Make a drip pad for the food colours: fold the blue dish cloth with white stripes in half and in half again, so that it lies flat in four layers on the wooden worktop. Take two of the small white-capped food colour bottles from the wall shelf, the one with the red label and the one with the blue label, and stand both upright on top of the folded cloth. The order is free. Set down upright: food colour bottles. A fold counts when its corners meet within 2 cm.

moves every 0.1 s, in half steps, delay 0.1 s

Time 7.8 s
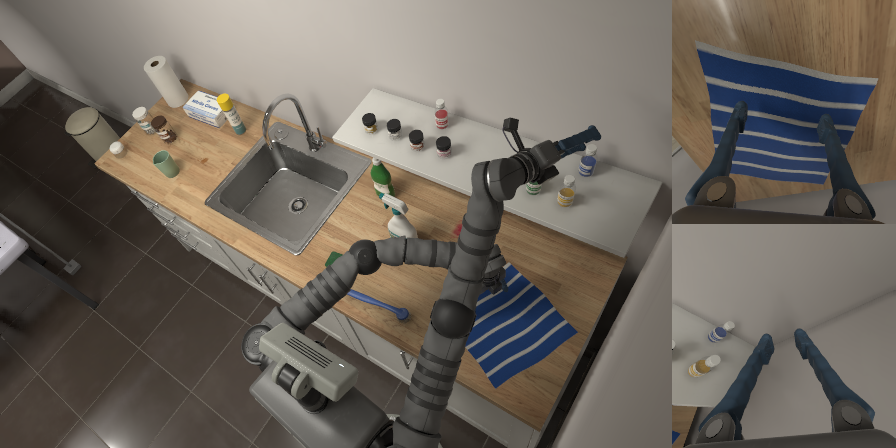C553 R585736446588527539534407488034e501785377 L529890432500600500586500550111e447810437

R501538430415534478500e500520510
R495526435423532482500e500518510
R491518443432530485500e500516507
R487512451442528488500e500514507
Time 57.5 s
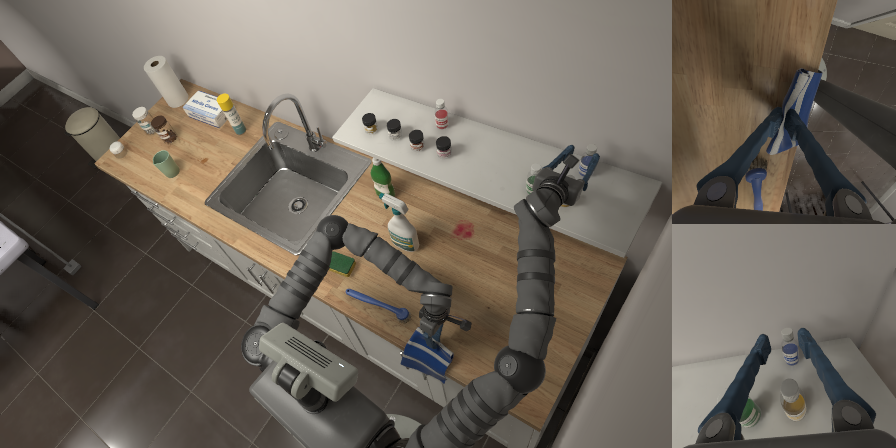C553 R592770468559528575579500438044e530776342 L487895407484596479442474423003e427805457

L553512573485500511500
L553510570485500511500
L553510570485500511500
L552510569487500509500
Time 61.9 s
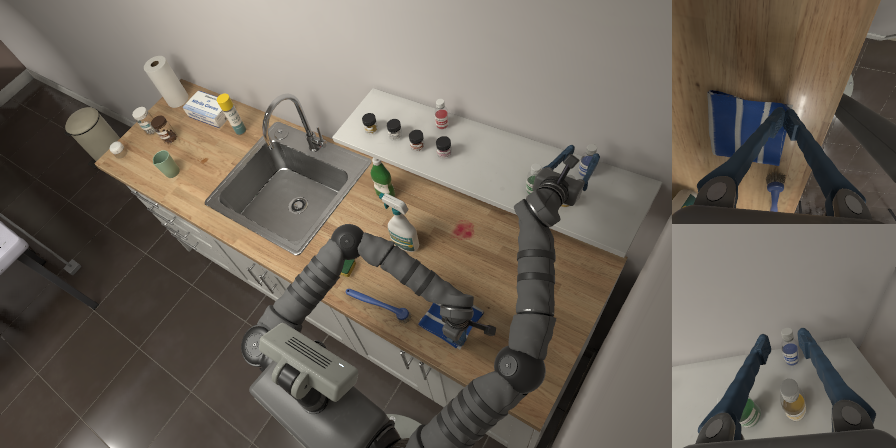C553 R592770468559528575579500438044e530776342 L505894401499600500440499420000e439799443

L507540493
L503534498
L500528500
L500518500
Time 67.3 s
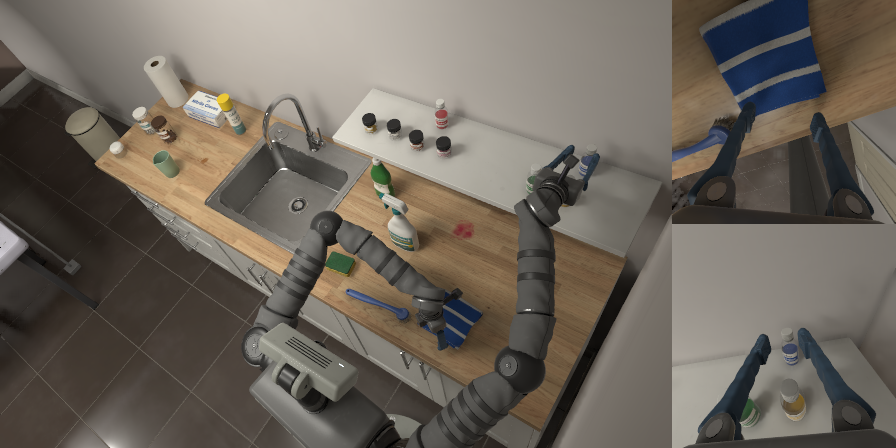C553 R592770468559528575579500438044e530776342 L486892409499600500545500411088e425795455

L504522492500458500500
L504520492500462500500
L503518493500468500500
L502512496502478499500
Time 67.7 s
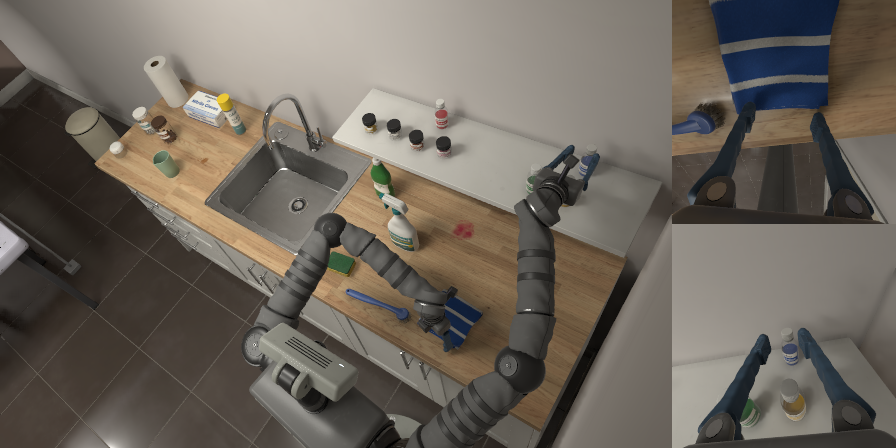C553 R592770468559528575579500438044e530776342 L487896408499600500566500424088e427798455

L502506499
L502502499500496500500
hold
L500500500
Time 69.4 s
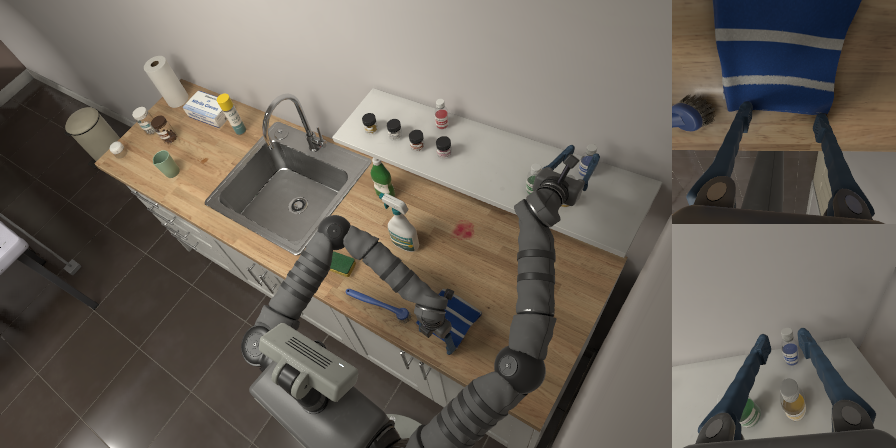C553 R592770468559528575579500438044e530776342 L487900408499600501569501428097e428800455

L496506505
hold
L497506502
hold
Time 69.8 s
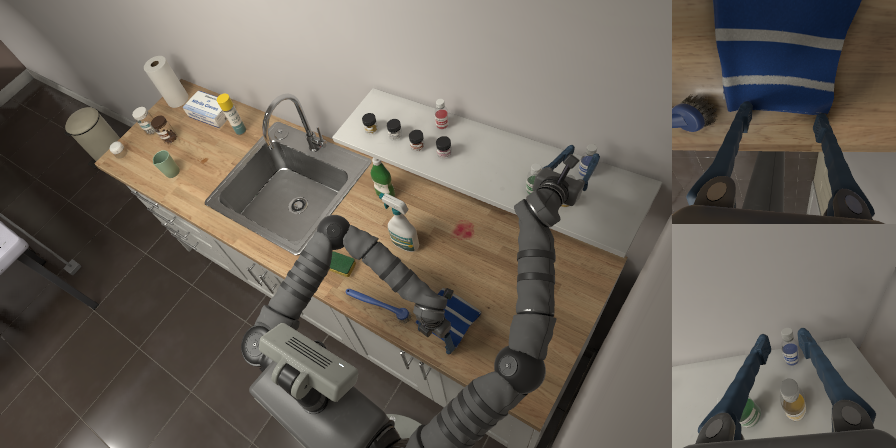C553 R592770468559528575579500438044e530776342 L486900408499600501569501428097e428800455

hold
L498502501
L498490501
L497472502499500498490
L493444507499500498490
L485424513499500498472
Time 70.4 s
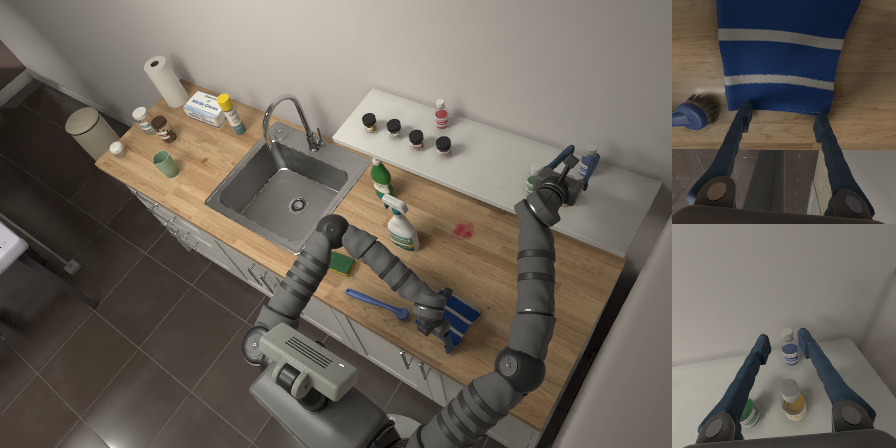C553 R592770468559528575579500438044e530776342 L486897409500600501569501428098e425797456

L471416521
L461424528
L469448522
hold
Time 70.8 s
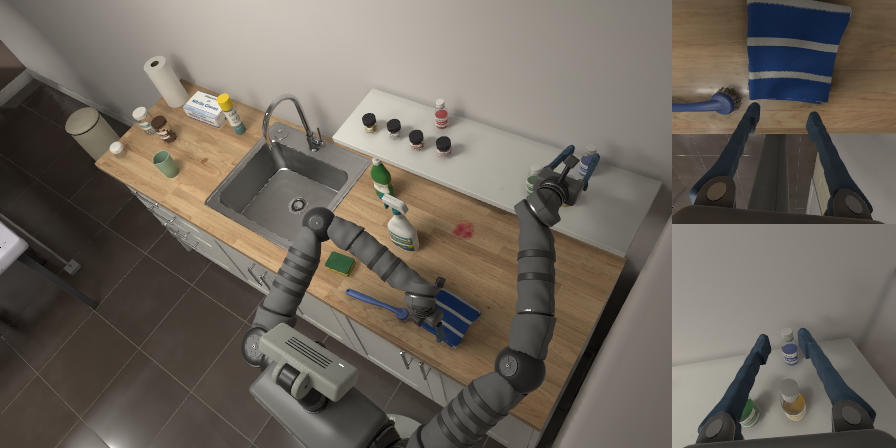C553 R592770468559528575579500438044e530776342 L480882413501600500569500428070e416789459

hold
hold
hold
hold
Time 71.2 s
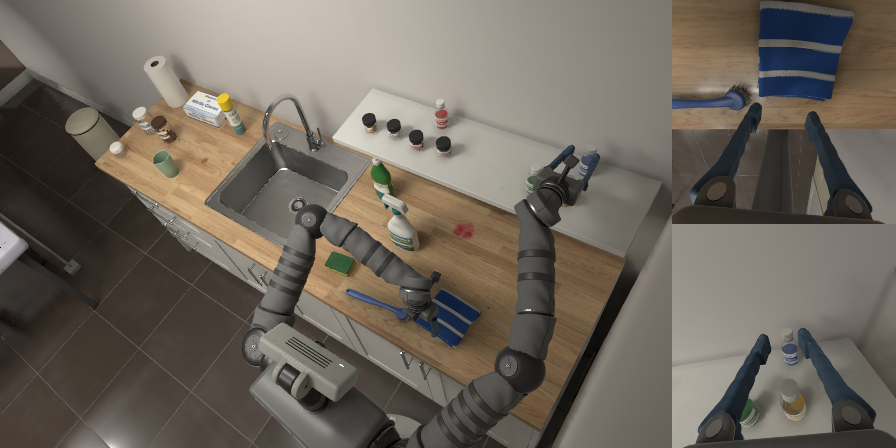C553 R592770468559528575579500438044e530776342 L480881413500600500569500428070e415789459

hold
L513524491501502502510
L526548481502502503500
L532568477
L530572481501502502500
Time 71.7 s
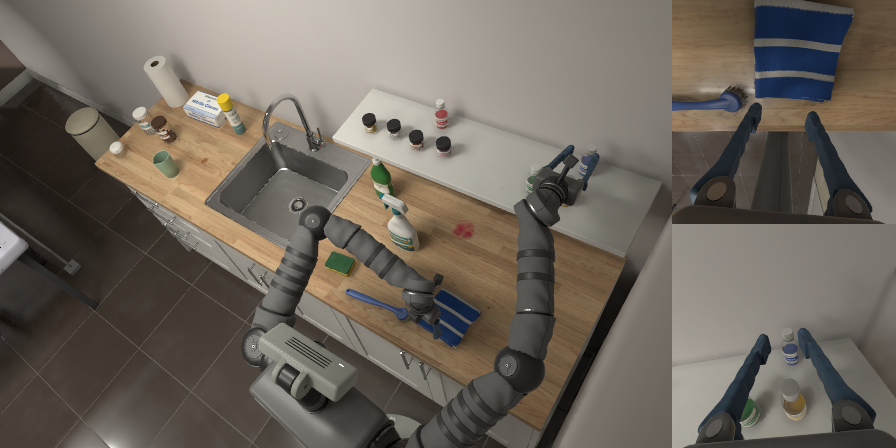C553 R592770468559528575579500438044e530776342 L482887411499600501569502427079e422793456

L518564487
L508552494
L502536499
L500524500
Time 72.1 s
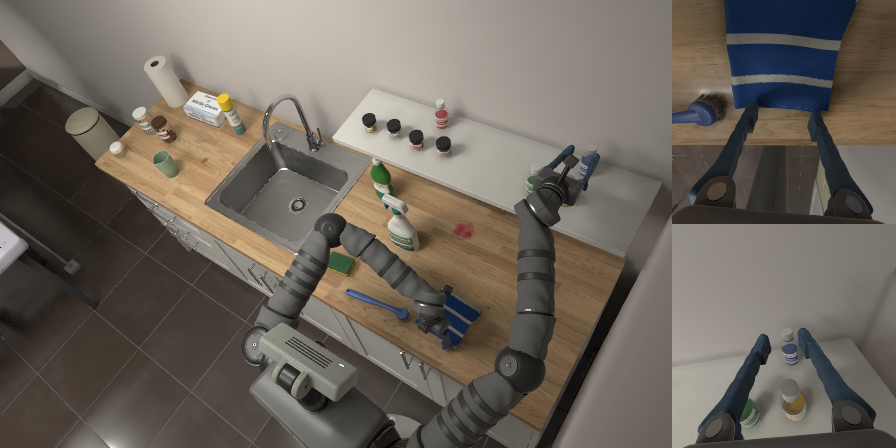C553 R592770468559528575579500438044e530776342 L485898409498600501568502427080e427799455

L500516500
L500512500
hold
L498510501501500502500
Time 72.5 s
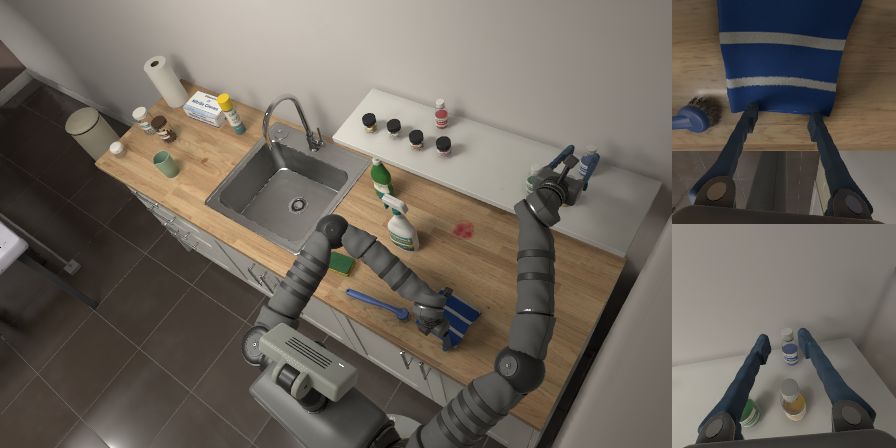C553 R592770468559528575579500438044e530776342 L486900409499600501568501427079e427800456

hold
hold
L498510501501500502504
hold
hold
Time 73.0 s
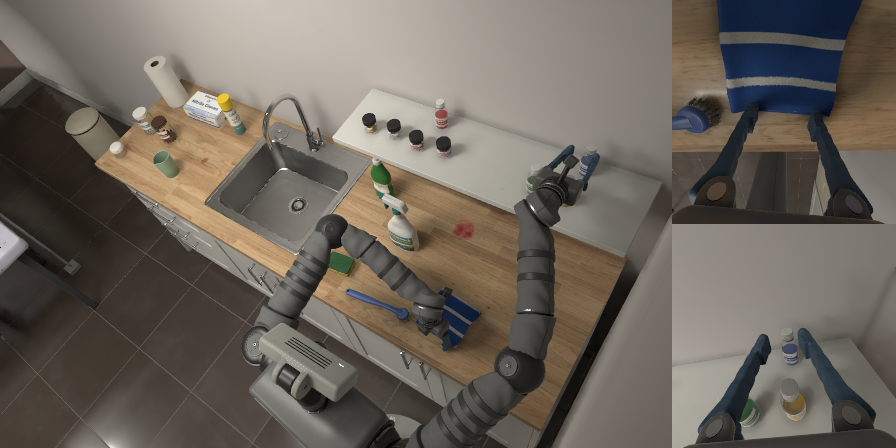C553 R592770468559528575579500438044e530776342 L486900409500600501568501427082e426800456

hold
L498510501501500504505
L497510502
L495510504
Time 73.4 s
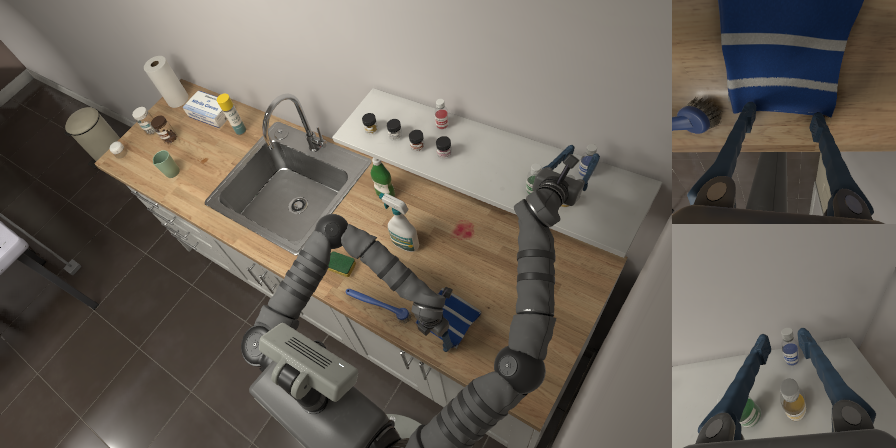C553 R592770468559528575579500438044e530776342 L486900409499600501568501427087e427800456

hold
L495510504
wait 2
L495498504
L495484504
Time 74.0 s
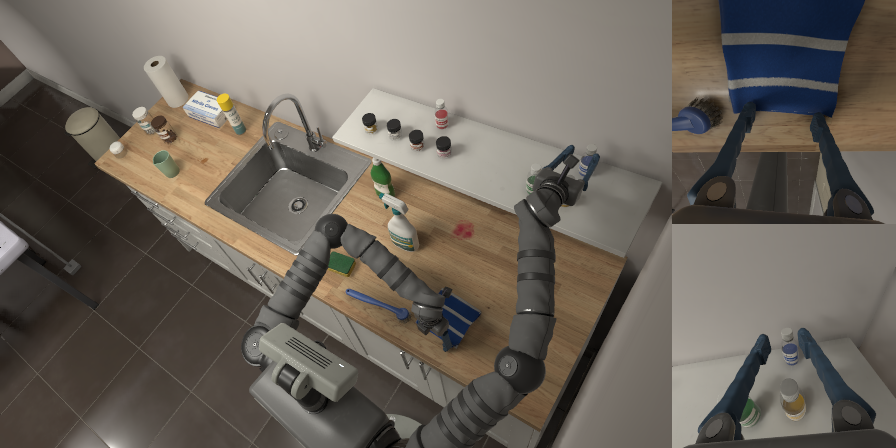C553 R592770468559528575579500438044e530776342 L485900410499600501568501427087e426800456

L497460502501500502500
L500438500
L500432500
L500438500
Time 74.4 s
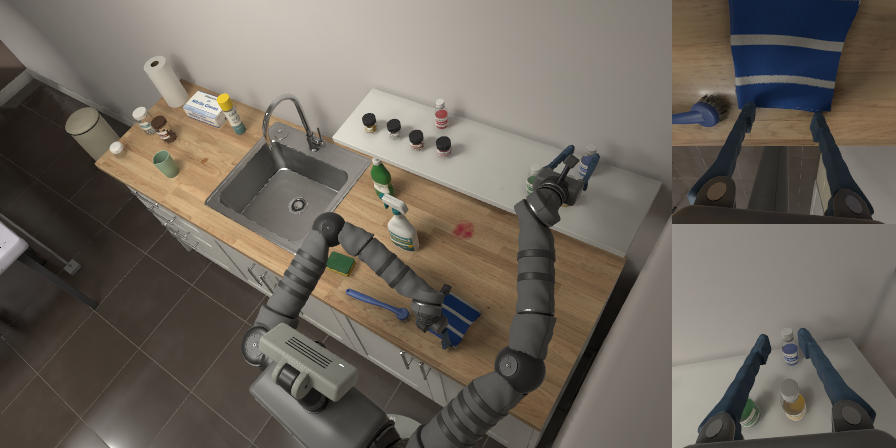C553 R592770468559528575579500438044e530776342 L485891410499600502568502427087e424794456

L500460500
L499480498
hold
hold
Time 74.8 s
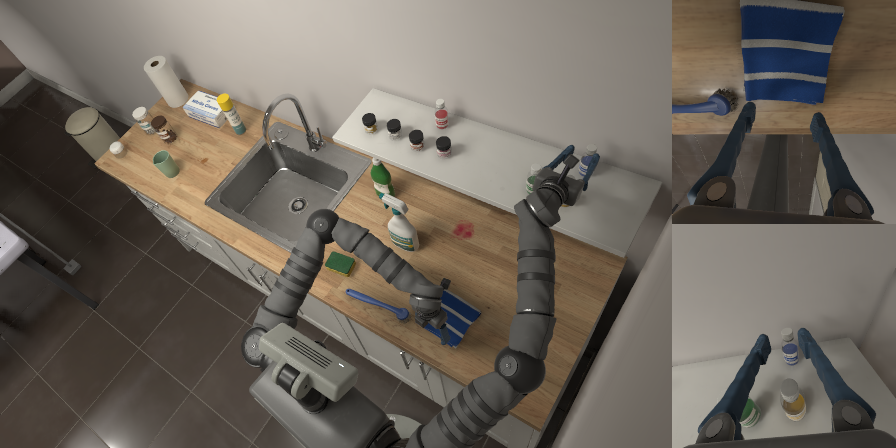C553 R592770468559528575579500438044e530776342 L485886410499600502568502427087e422791455

hold
hold
R501500502e512522506
Re521538509
Re525548511
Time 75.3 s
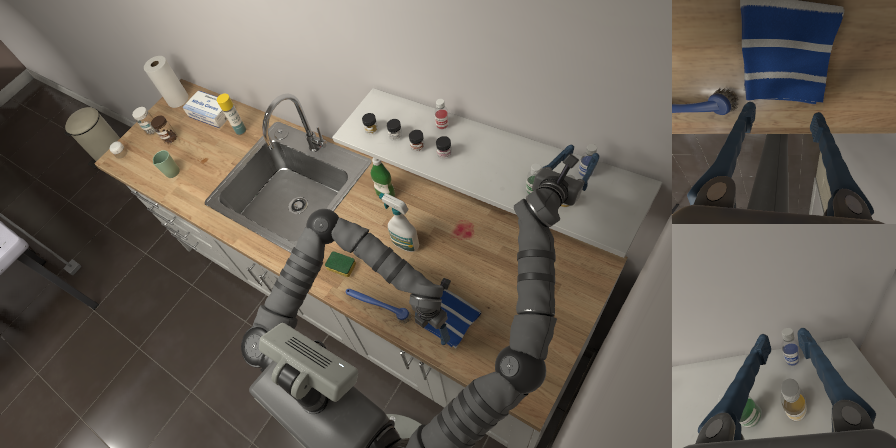C553 R592770468559529575579500438044e532779343 L485885410499600502568502427087e423791455

Re521546512
Re519546516
Re516548518
R500500500e512548521
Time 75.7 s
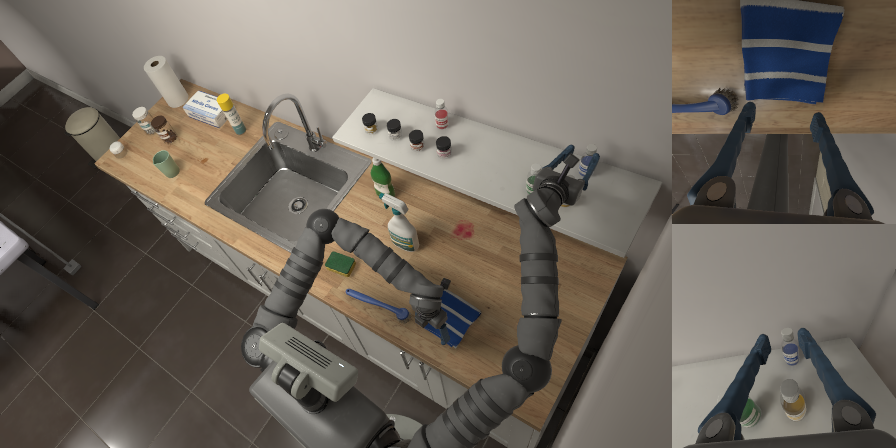C553 R592770468559529575579500438044e536787345 L485886410499600502568502427087e423791455

Re509548523
Re506548525
Re503548528
Re499546530
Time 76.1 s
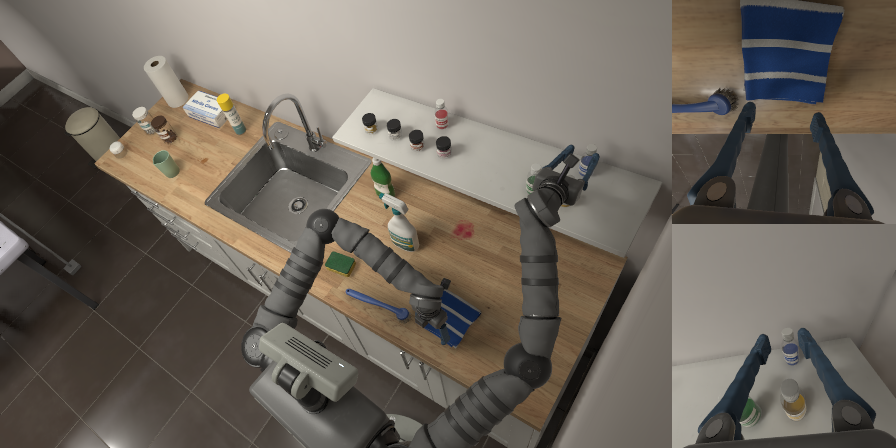C553 R592770468559529576579500439044e537796350 L485886410499600502568502427087e423791455

Re496544532
Re491544536
Re489542535
Re485540538
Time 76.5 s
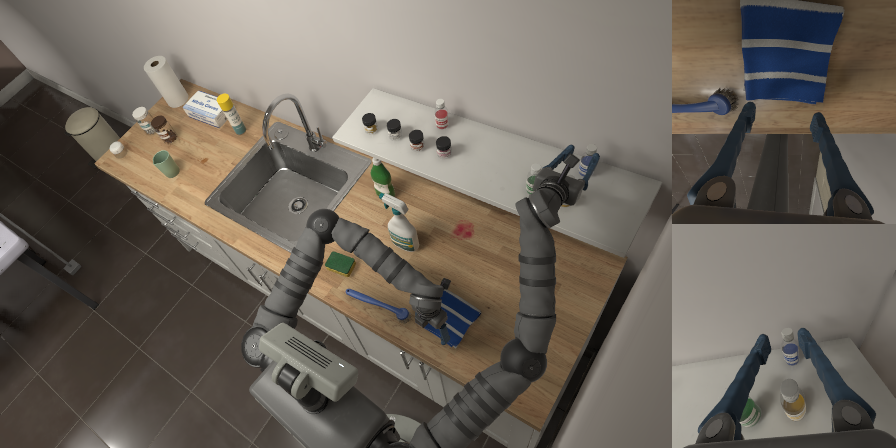C553 R592770468559529576579500439044e536804356 L485886410499600502568502427087e423791455

Re481538538
Re481532536
hold
hold
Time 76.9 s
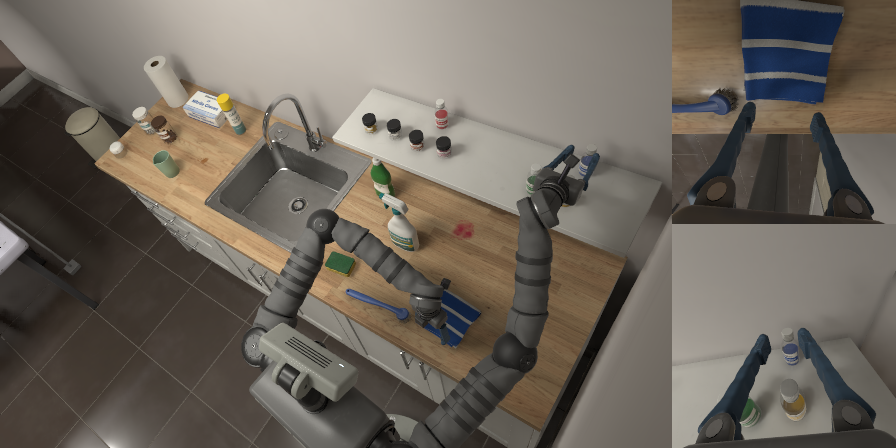C553 R592770468559529576579500439044e533809362 L485886410499600502568502427087e423791455

hold
hold
R511508512 L501476519505498496497e486474498
R521514522 L504448539509498491493
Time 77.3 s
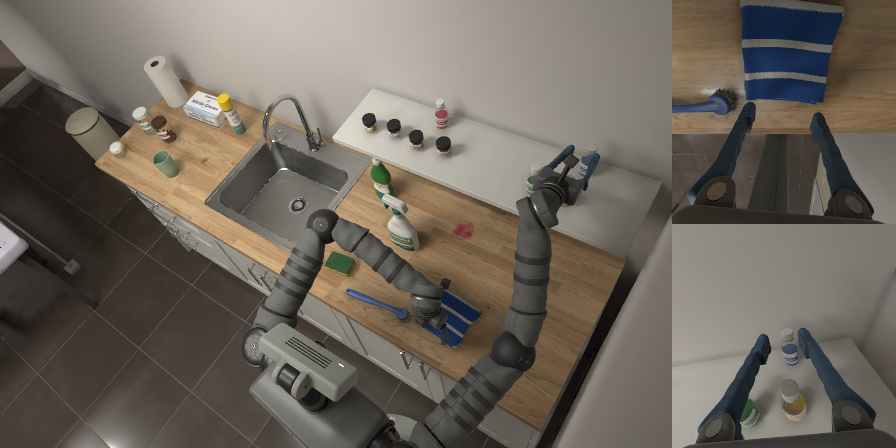C553 R592771468559528575579500438044e532809362 L485885411499600502568502427087e422790455

R527520530 L504418561515498487500
R525518531 L505404573518496484494
R529520531502500499500 L507394579520496483500
R529520531 L507392581520496480495
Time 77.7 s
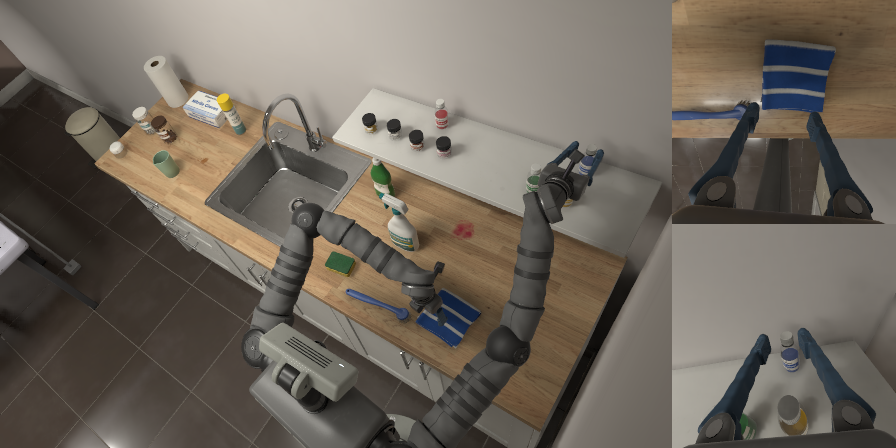C553 R597774474559528575579500438044e529806365 L486868423508599513570503429076e412779455

R528520532 L505390583520496480500
R524518530 L504390581522496482496
R517512520 L506390580522496482500
L507392581522498482496
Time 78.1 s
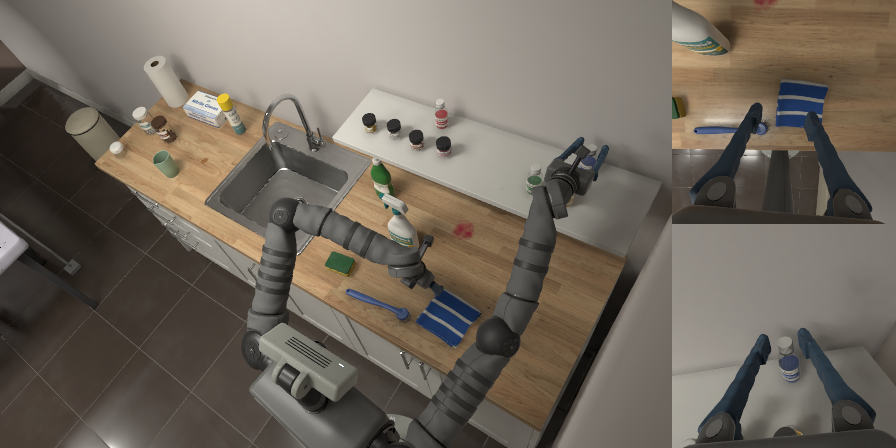C553 R602778479559528576579500439044e523800368 L487848437520595525572504431067e399770454

L505390583522496482500
R500500500500500500469 L505390583522496482495
L506390580522496482500
L507390581522496482496e451470483
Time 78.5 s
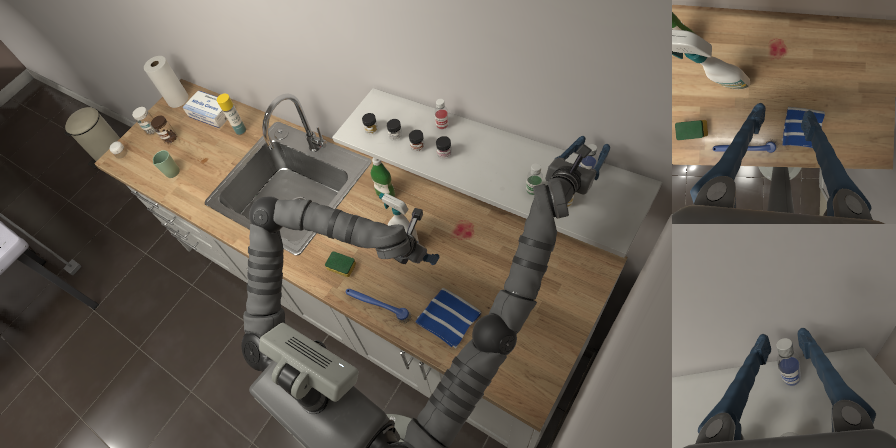C553 R602778479559528576579500438039e523799369 L488826454531587539574504433055e389764452

L506390580522496482500e456474483
L505390583520496480496e459478485
L505390583520496480500
L506392584520496480496
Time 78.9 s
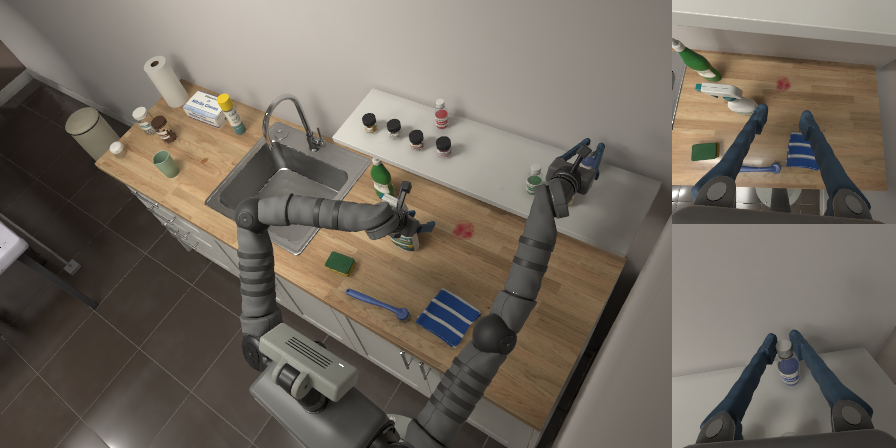C553 R602778479559528576579500438018e523799369 L489809467538579548576503435050e381759449

R500500500500500500492 L512396588522496482500
L513402594522496482500
L521410601522496482500
L524418608523496481497
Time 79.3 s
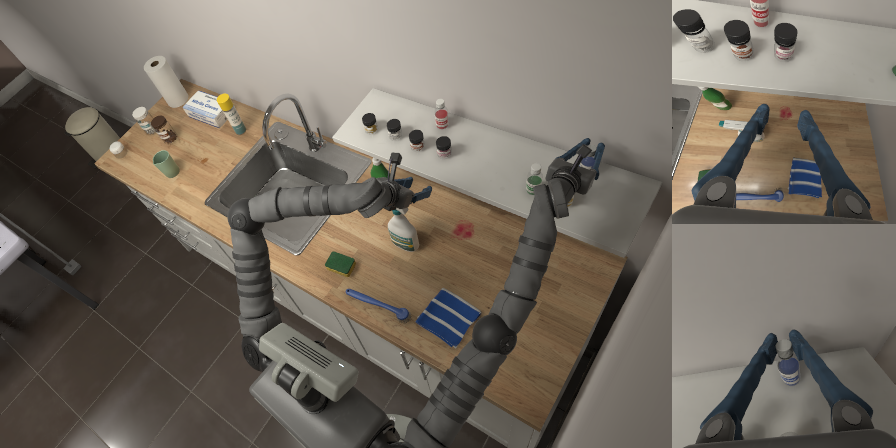C553 R602778479559528576579500438018e523799369 L491790484545567559578503437046e379759449

L530430614522498482500
L534440616520498480500
L539450620520496480500
L543460622519496482500
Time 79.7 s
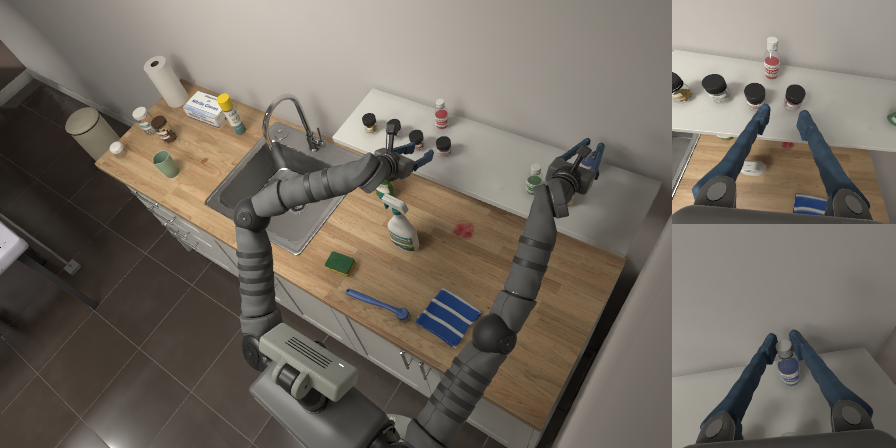C553 R602778479559528576579500438018e523799369 L498778508551553568579501439043e383762452

L546466622520496483500
L545470620518498484500
L540474604517498486500
L532480585513498488500
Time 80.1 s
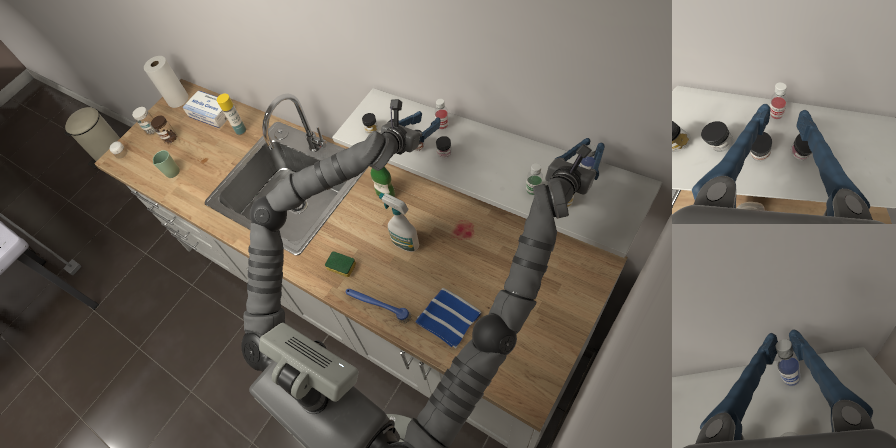C553 R602778479559528576579500438018e523799369 L505773526554543573580501440043e393769456

L522488551
L512494523506500495500
L504498505
hold
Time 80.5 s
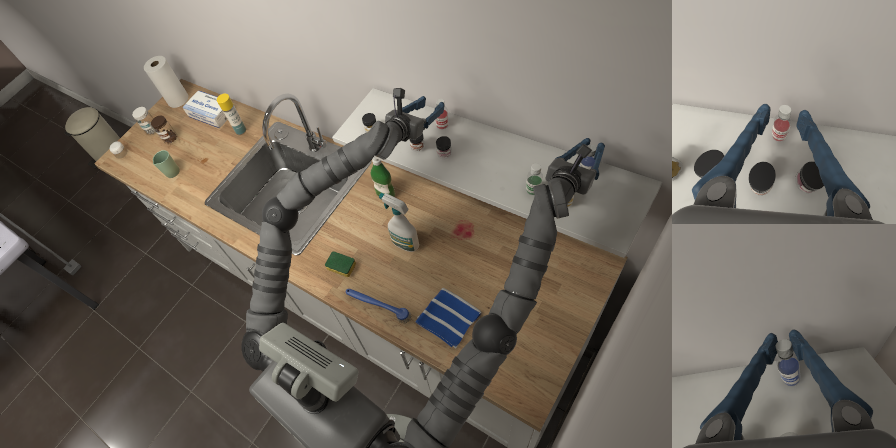C553 R602778479559528576579500438018e523799369 L507771533555538575580501440043e397772457

hold
R495482494 L511510512
R489462485 L523518525
R481442477 L530528535
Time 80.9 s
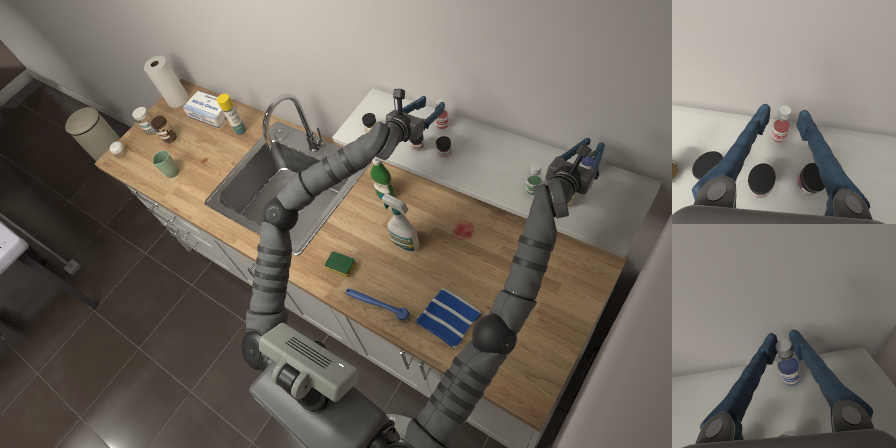C553 R601775478559528576579500438018e523798368 L509773535555538575580501441043e399773457

R476434470 L531528537
R474428467 L529528536
R474428467 L527526535
R474428467 L519516523
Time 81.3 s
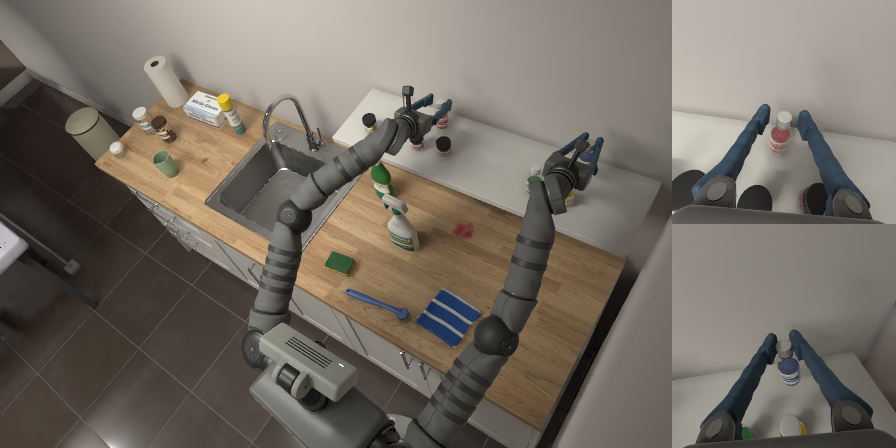C553 R597763473559528576579500439018e523794366 L514778542555538574580500440043e407779457

R473428465 L508506511500500500469
R474432467
R477440472 L500500500
R486462483
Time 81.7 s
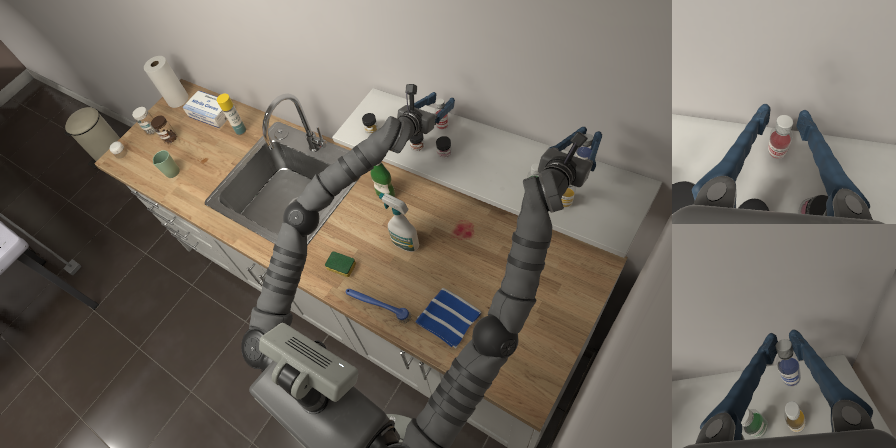C553 R592751467559528576579500439018e522788364 L515779543555538574580500440032e409780457

hold
hold
hold
L500500500499500498494
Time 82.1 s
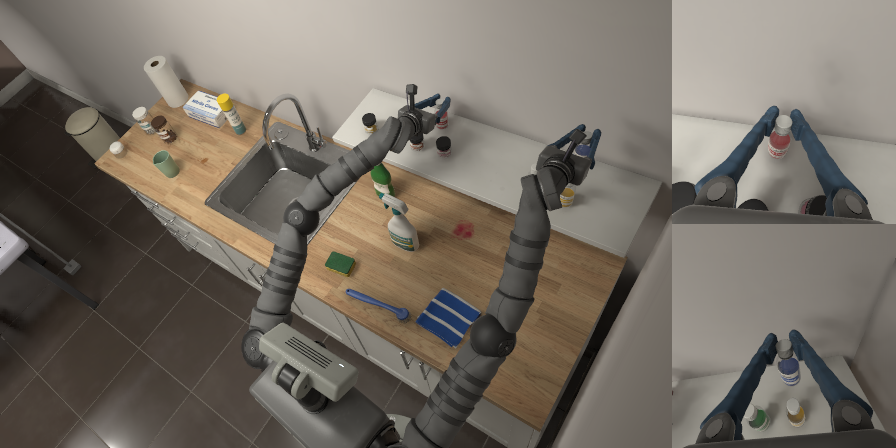C553 R591748466559528576579500439018e521786364 L515779543555538575580501440017e409780457

hold
hold
R471500491500496500500 L498476497
R439500480500490500500 L495450494
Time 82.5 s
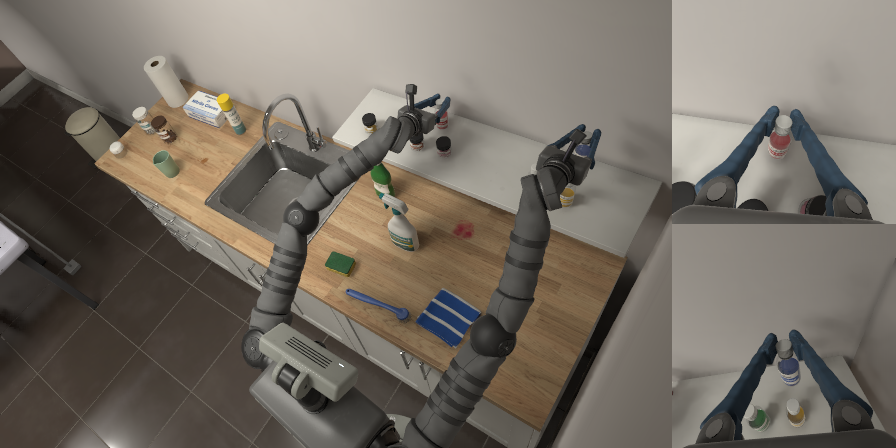C553 R589748465558528576580500439018e522787363 L515777543555538574580500440016e410780457

R405500467500486500500e552576487 L492430489
R386500459500482500500 L491426487
R374502458498478501500 L492428489
R371504458498476501500 L493434490503498500500
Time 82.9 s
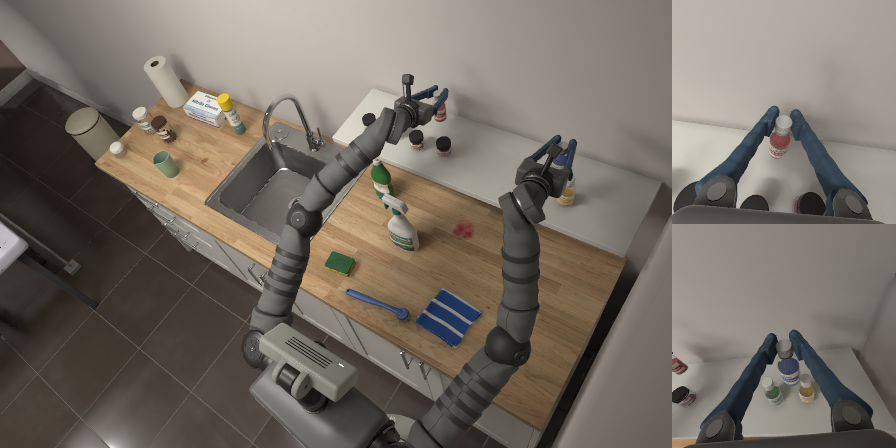C553 R568748458550527583586500449018e530801361 L514764541555538574580500440016e414776451

R372510459498476501500 L495456494
R373522461498476501500
R382546467498474501500
R394572473498470501500
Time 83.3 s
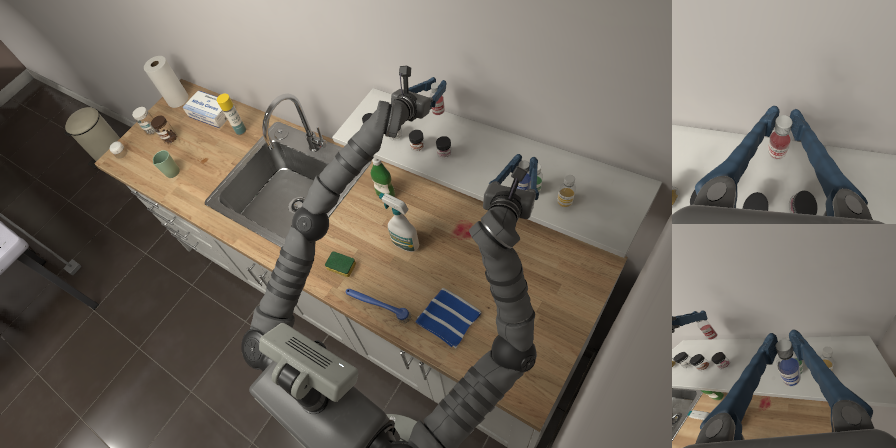C553 R546753451537526589592500462018e533811361 L513760540555537575581500441016e418775448

R412596480498468501500
R423612486496468501500
R431620490496470501500 L500500500
R436620490498470501500
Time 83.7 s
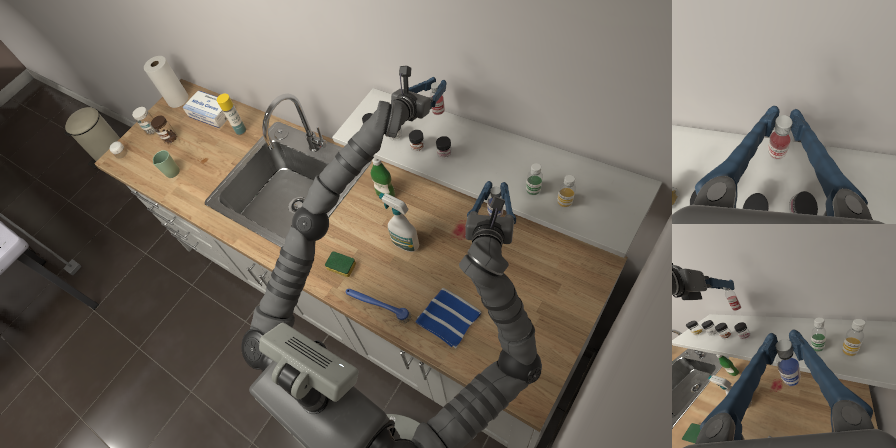C553 R533773449520527594598500479018e537829358 L513760540555537575581500441016e418775448

R439622487498470501500
R441624483498468501500e497618465
R444626481498468501500e489620461
R449626477498468501500e483622456
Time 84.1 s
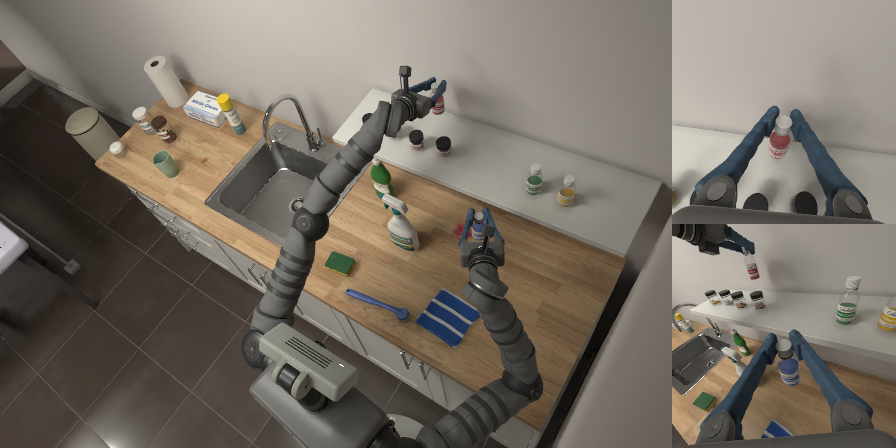C553 R522795445502527596600500498018e537850352 L513760540555537575581500441016e418775448

R453626472498468501500e479618446
R459626468498468501500e474616440
R464626464500468500500e466612433
R468626462500468500500e461608429
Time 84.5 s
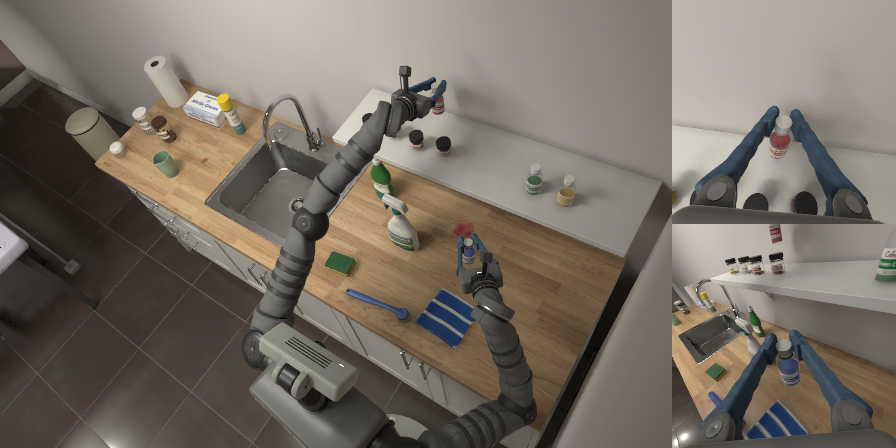C553 R516815440486527595599500515018e532872341 L513760540555537575581500441016e418775448

R469626461500468500500e456600428
R468626459497468500500e451590429
R468626459497468500500e449580429
R469624461500468500500e448572431
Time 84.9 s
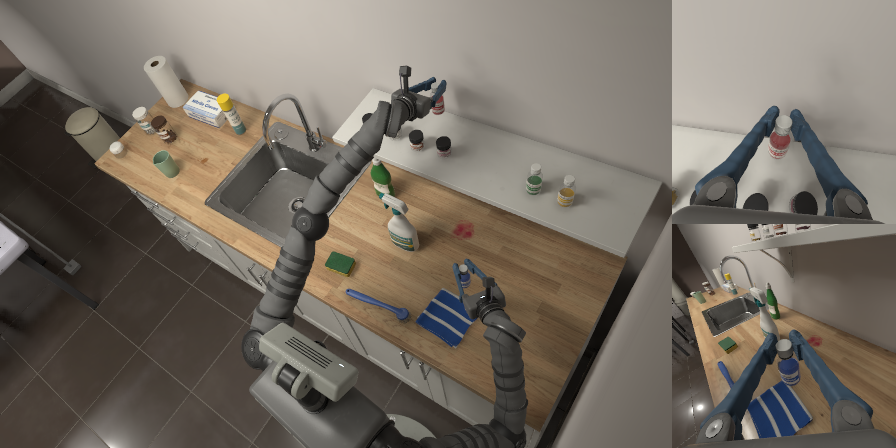C553 R510838433468527591594500534018e523889328 L513760540555537575581500441016e418775448

R473620465500472500500e446564435
R476616470500476500500e447554444
R482608478498484501500e447546454
R488602487497490500500e447540464
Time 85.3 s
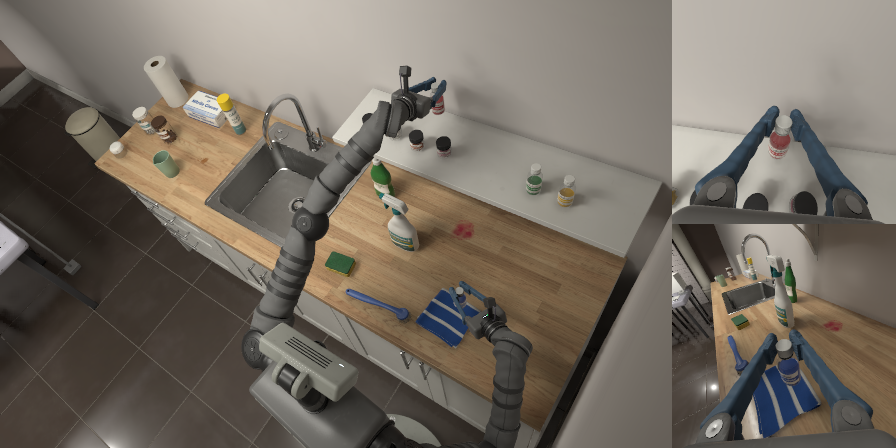C553 R505861427453527584587500548018e513901317 L513760540555537575581500441016e418775448

R495590494e451534473
R499578498
R500558500
R500540500
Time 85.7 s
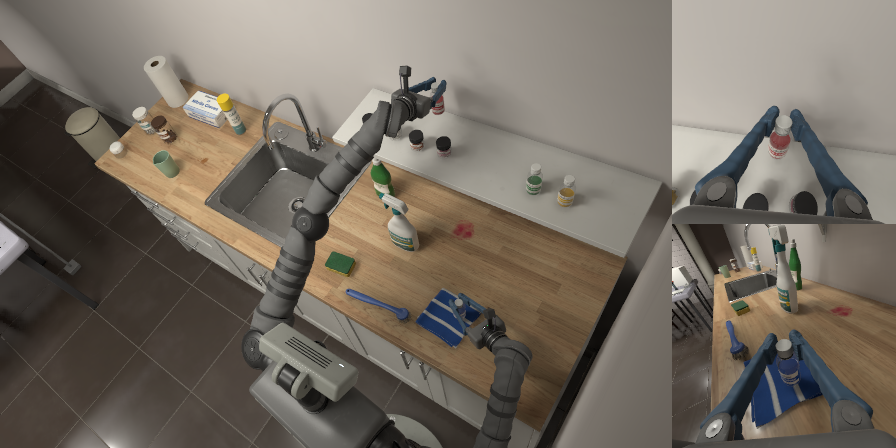C553 R505874427452528583587500550018e505906313 L513760540555537575581500441016e418775448

R500522500500500500500
hold
hold
hold
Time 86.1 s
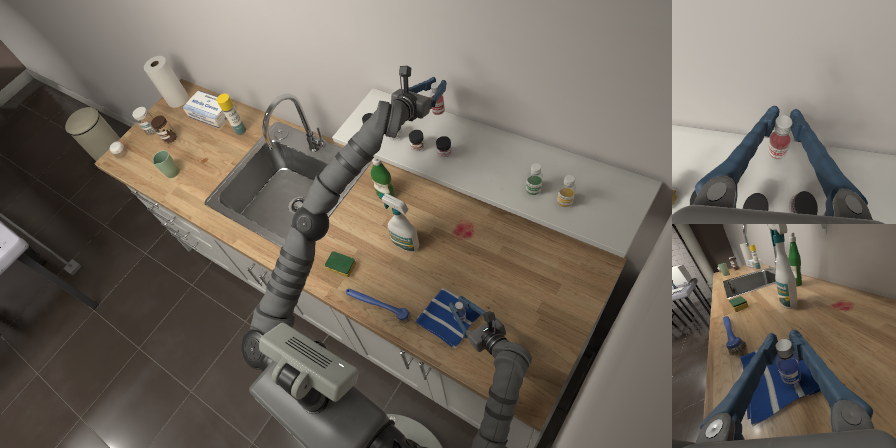C553 R505876427452527583587500550018e503907312 L513760540555537575581500441016e418775448

R500500500
R500502500500500500527
hold
R500502500
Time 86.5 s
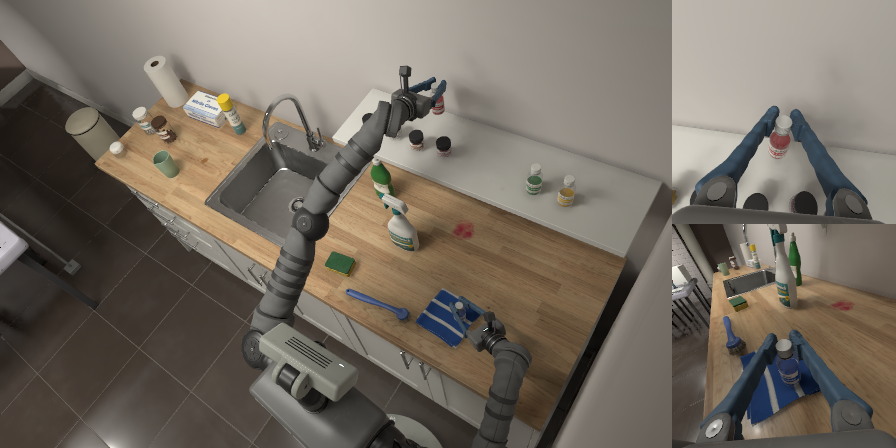C553 R505877427452527583587500550018e503907312 L513760540555537575581500441016e418775448

hold
hold
hold
hold
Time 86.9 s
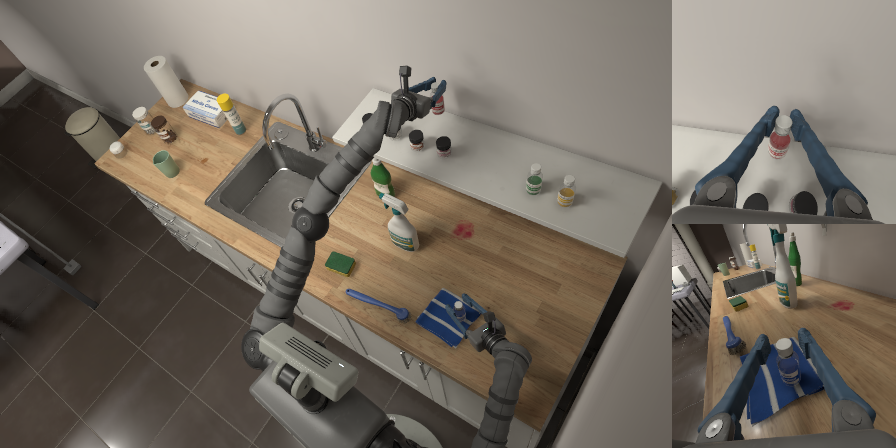C553 R505877427452527584587500550045e503907312 L513760540555537575581500441016e418775448

hold
hold
hold
R504484495 L486498481500506500500
